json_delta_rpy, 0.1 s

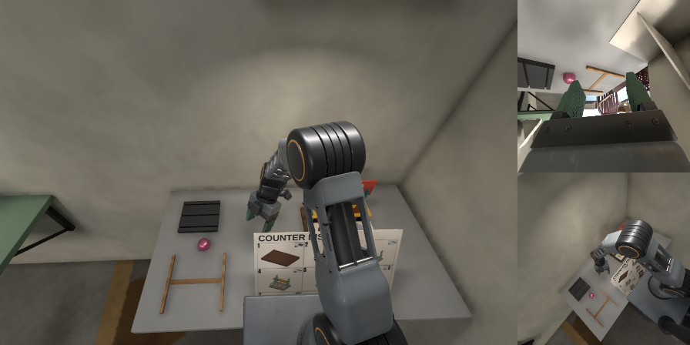R 418 151 937, -33 25 -91, -73 -68 8, 66. Base. Camera 19 164 1620, 68 -2 -73, -3 -100 0

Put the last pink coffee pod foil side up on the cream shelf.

{"arm": {"position": {"x": -0.7, "y": 22.4, "z": -4.5}, "rotation": {"roll": 1.4, "pitch": 1.4, "yaw": 3.1}}}
